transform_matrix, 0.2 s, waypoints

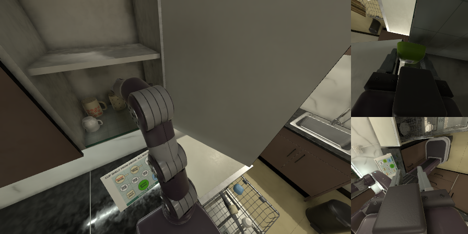R 289 -404 1266, 1 70 -71, -1 -71 -70, 42. L 145 557 1481, 60 -3 -80, 2 100 -2, 65. Base. Head 60 40. Camera -17 74 1877, 38 66 -64, 87 -50 0
right matrix: 1.000 -0.007 0.014 0.289 -0.014 -0.712 0.702 -0.404 0.005 -0.702 -0.712 1.266; gripper: 0.042
left matrix: -0.799 0.020 0.600 0.145 0.005 1.000 -0.027 0.557 -0.601 -0.019 -0.799 1.481; gripper: 0.065
base: 0.000 0.000 0.000
head: 1.047 0.699

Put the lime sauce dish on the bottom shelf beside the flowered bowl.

right matrix: 1.000 -0.010 0.014 0.288 -0.017 -0.706 0.708 -0.404 0.003 -0.708 -0.706 1.266
left matrix: -0.797 0.002 0.604 0.147 -0.006 1.000 -0.011 0.635 -0.604 -0.012 -0.797 1.480; gripper: 0.055
head: 1.046 0.698
